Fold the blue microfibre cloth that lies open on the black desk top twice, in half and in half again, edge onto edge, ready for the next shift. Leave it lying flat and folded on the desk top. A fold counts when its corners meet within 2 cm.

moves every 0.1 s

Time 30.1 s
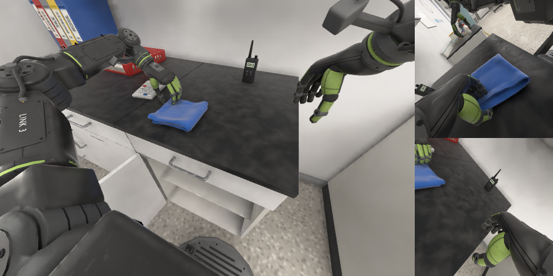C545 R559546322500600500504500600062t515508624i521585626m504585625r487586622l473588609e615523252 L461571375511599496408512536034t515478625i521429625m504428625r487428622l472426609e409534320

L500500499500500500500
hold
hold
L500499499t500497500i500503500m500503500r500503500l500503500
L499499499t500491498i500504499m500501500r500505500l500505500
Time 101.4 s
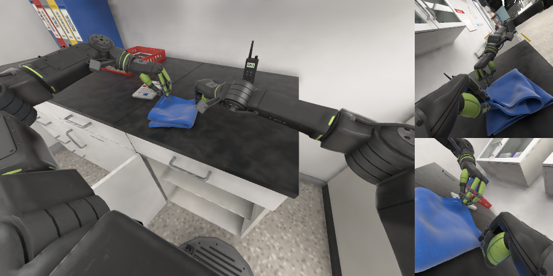C546 R490574368469585543451447569000t521544580i517548624m506543575r490540566l478539560e579548284 L460564369540592499408540502000t515464625i521449626m504450625r487453622l472452609e394540304

L500501499
L499504500
L499506500
L499507500
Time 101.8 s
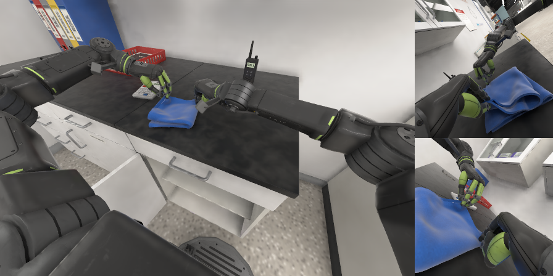C546 R490574368470585543451447569000t521544580i517548624m506543575r490540566l478539560e579548284 L460566370540592499409540502000t515464625i521449626m504450625r487453622l472452609e394540304

L499508500
L499508500
L499506500
L499504500m501508496l500499500
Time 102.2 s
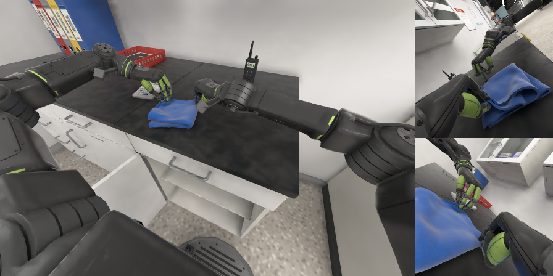C546 R490574368470585543451447569000t521544580i517548624m506543575r490540566l478539560e579548284 L459570370540591499409540502000t515464625i521449626m504450625r487453622l472452609e394541305

L497503500500500502500t503475490i498512495m501504497r500497500l500496500
L496502499500500504500t501489496i499502498m500498499r500493500l500494500
L497500498501500504500t500504499i500490500m500489500r500486500l500485500
L498498499501500505500t500501499i501494499m500493500r500492500l500492500
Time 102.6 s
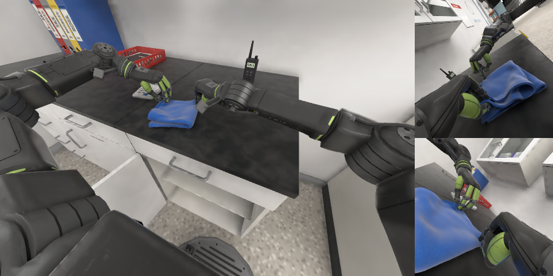C546 R490574367469585543451447569000t521544580i517548624m506543575r490540566l478539560e579548284 L457571370536593499407536502007t515464624i521443626m504443625r487443622l472441609e394541305

L498498499500500505500t501510500i500487499m500487500r501492500l500491500
L498498499500500505500t500505500i500493499m500495500r500495500l500495500
L498499499500500505500t500508500i500491500m500492500r500491500l500491500
L498499498500500505500t500505500r500492500l501492500e501501501
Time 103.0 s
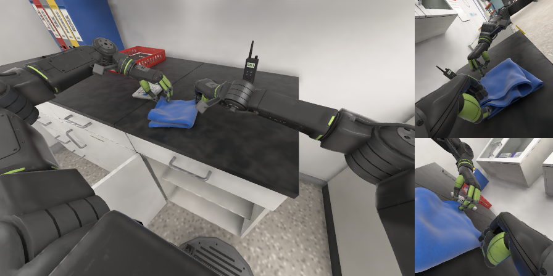C546 R490574368470585543451447569000t521544580i517548624m506543575r490540566l478539560e579548284 L456571371528596499404528502024t515472624i521433625m504433625r487434622l472432609e395539305

L498498498501500504500t500507500i500495501m500494500r500492500l501492500
L497498499501500504500t500505500i500496500m500496500r500494500l500495500
L498498499500500505500t500506500i500495500m500495500r500495500l500495500
L499498499500500505500t500505500i500495500m500495500r500496500l500496500
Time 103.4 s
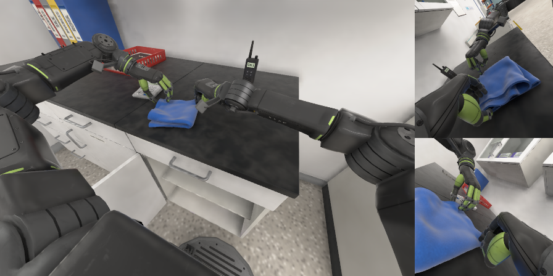C546 R490574368470585543451447569000t521544580i517548624m506543575r490540566l478539560e579548284 L455571371522598499402522502037t515479624i521427625m504427625r487426622l473425609e396539306

L498498499500500505500t500505500i500496500m500495500r500496500l500495500
R501498499 L498497498500500504500l500497500
R501495498 L498494498
R502492498 L498490497501501500500i500499500
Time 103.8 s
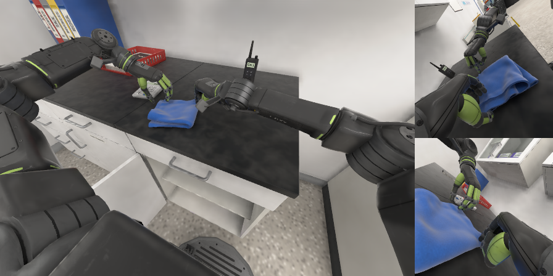C546 R490573367470585543451447569000t521544580i517548624m506543575r490540566l478539560e579547284 L453570370518598499402518502044t515483624i521424625m504423625r487423622l473421609e396537306

R502490498 L499484492500502498500
R501490498 L501481487500502497500
R501490498 L503482482500502497500
R501491498 L505484479500502497500
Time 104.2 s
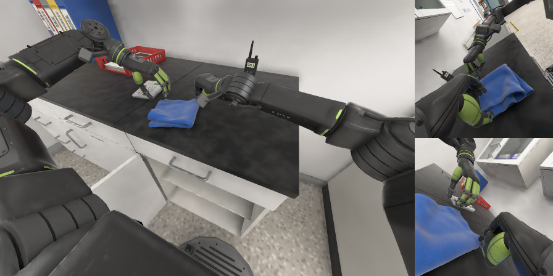C546 R491569367470585543451447569000t521544580i517548624m506543575r490540566l478539560e579545283 L454563366521598499402521505045t515483624i521423625m504423625r487423622l473421609e394538303

R502491498 L507488477500501497500
R502491498 L508493478500501497500
R502490498 L507497482
R501491498 L506499488499501499500
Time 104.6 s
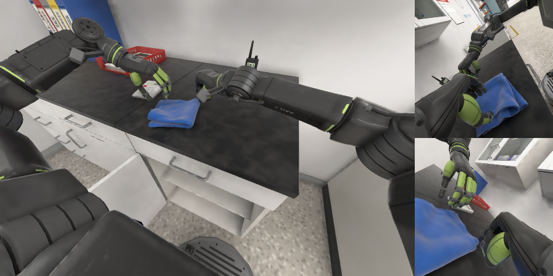C545 R491565371470585544452447570000t521544580i517548624m506543575r490540566l478539560e578542285 L457560361525597498404525508045t515483624i521423625m504423625r487423622l473421609e389540304

R501494498 L504499494499501499500
hold
hold
L500499498
Lt500495500i500506500m500506500r500505500l500505500
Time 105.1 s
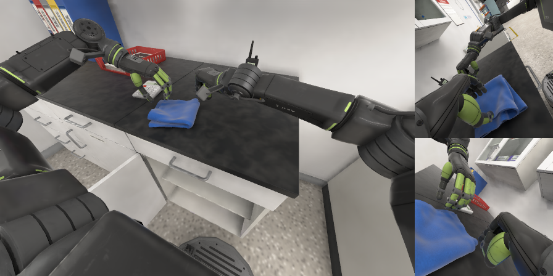C546 R491565367470585543451447569000t521544580i517548624m506543575r490540566l478539560e579541283 L458561356526597498404526507045t515483624i521423625m504423625r487423622l473421609e390541299

L501499496501500502500i500510500m500510500l500510500
L501499493501499504500t500495500i500505500m500505500r500505500l500504500
L501500490501498507500t500496500i500505500m500505500r500505500l500505500
L502501487500498509500t500496500i500502500r500505500
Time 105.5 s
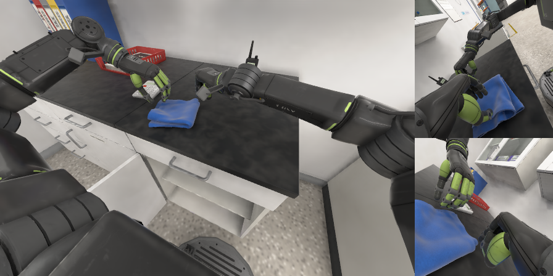C546 R491565367470585543451447569000t521544580i517548624m506543575r490540566l478539560e580541283 L458561354520598499402520506032t515478624i521431625m504431625r487429622l472428609e389542298

L503503486500498509500t500496500
L503504487501498509500t500499500i500501500
L502504491501498507500t501494499i500504499m500502499
L502504494500499505500t500498500i500501500m500501500
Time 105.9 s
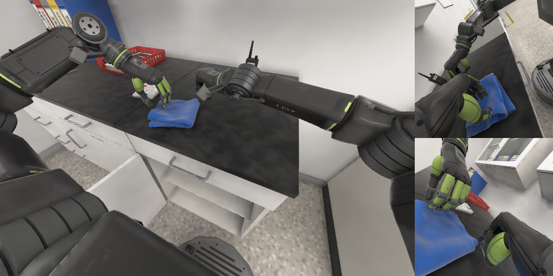C546 R491565367470585543451447569000t521544580i517548624m506543575r490540566l478539560e580542283 L458563349508600500400508503026t515475624i521433625m504433625r487433622l472431609e389541297

L501506495t500499500i500499500m500499500
L501509495500500501500m500499500
L500510494
L500509494
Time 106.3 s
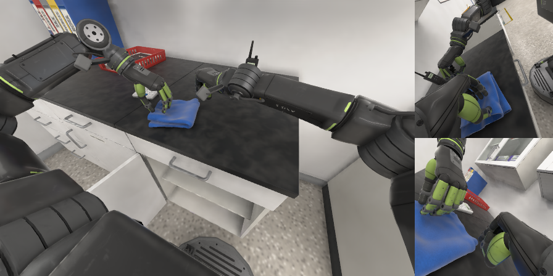C546 R491565367470585543451447569000t521544580i517548624m506543575r490540566l478539560e579542283 L458567347505600500400505503024t515473624i521433625m504433625r487433622l472431609e388543296

L500508494
L501507494
L501504494
L500501495
